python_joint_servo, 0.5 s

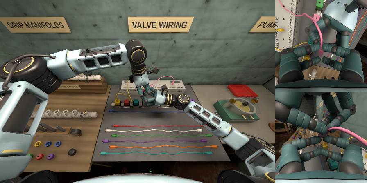R joints 23 47 -44 109 138 -35 4, 452 -14 199, 21 98 2, 98 -21 -4, 2, tips 19 -7 106, 19 11 111, -19 4 108, -19 -5 108. L joints 99 18 -90 92 99 -84 91, 454 -28 224, 3 -15 -99, -96 -28 1, 2, tips 18 9 110, 19 -9 110, -19 -8 109, -19 9 109. Torso joints 694. Base. Head 0 49. Camera 132 -1 592, 66 0 -75, 0 -100 0
right.servo_j([0.398, 0.816, -0.762, 1.904, 2.412, -0.605, 0.071])
right.gripper.move(0.002)
right.move_thumb(0.019, -0.007, 0.106)
right.move_index(0.019, 0.011, 0.111)
right.move_middle(-0.019, 0.004, 0.108)
right.move_ring(-0.019, -0.005, 0.108)
left.servo_j([1.725, 0.307, -1.564, 1.607, 1.724, -1.461, 1.588])
left.gripper.move(0.002)
left.move_thumb(0.018, 0.009, 0.110)
left.move_index(0.019, -0.009, 0.110)
left.move_middle(-0.019, -0.008, 0.109)
left.move_ring(-0.019, 0.009, 0.109)
torso.move(0.694)
base.move(0.000, 0.000, 0.000)
head.move(-0.001, 0.850)

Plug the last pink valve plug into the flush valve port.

right.gripper.move(0.000)
right.move_thumb(0.019, 0.006, 0.097)
right.move_index(0.019, -0.014, 0.075)
right.move_middle(-0.019, -0.018, 0.081)
right.move_ring(-0.019, 0.017, 0.081)
left.gripper.move(0.000)
left.move_thumb(0.018, 0.007, 0.107)
left.move_index(0.019, -0.004, 0.106)
left.move_middle(-0.019, 0.000, 0.106)
left.move_ring(-0.019, 0.000, 0.106)
